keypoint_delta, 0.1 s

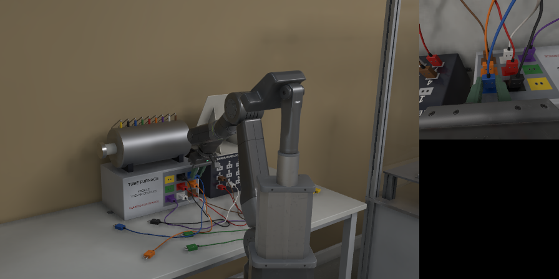R -49 637 1836, -29 87 40, -81 0 -59, 24. Base. Camera 781, 0 25 97, 100 -1 0

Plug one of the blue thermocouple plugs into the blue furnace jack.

R497501504481501485520501513 B500500500
